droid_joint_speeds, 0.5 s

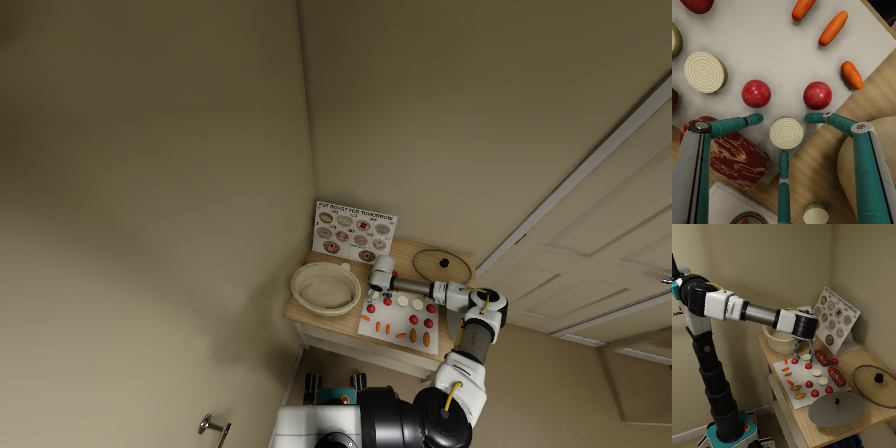R joints 70 46 -103 107 67 -69 -17, 509 -198 28, 0 0 -100, 10 99 0, 72, tips 0 -42 199, 37 21 200, -36 21 200. Torso joints 538. Base. Camera 50 -9 1196, 61 0 -79, 0 -100 0

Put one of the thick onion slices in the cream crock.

[-0.01, -0.01, 0.00, -0.02, 0.00, 0.01, -0.01, 0.59, 0.000, 0.000, 0.000, 0.000, 0.000, 0.000, 0.000, 0.000, 0.000, 0.000, 0.000, 0.000, 0.000]
